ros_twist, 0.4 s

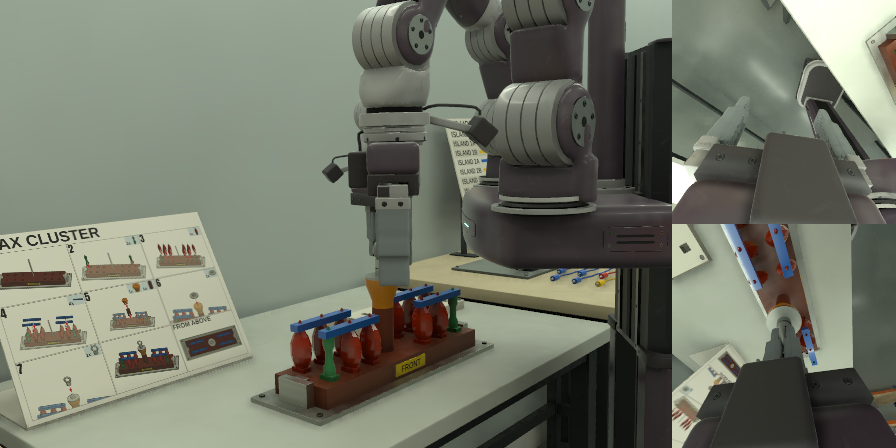R 287 -46 1034, 0 0 -100, -72 70 0, 8. L 240 410 1092, 1 -1 -100, 0 -100 1, 94. Base. Camera 206 1124 1222, 13 -98 -12, -99 -13 -3

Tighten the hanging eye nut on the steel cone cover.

right_twist: {linear: {x: 0.000, y: -0.001, z: 0.000}, angular: {x: 0.00, y: 0.00, z: 0.01}}
right_gripper: {position: 0.049}
left_twist: {linear: {x: 0.000, y: -0.001, z: 0.000}, angular: {x: 0.00, y: 0.00, z: 0.00}}
left_gripper: {position: 0.094}
cmd_vel: {linear: {x: 0.000, y: 0.000}, angular: {z: 0.000}}
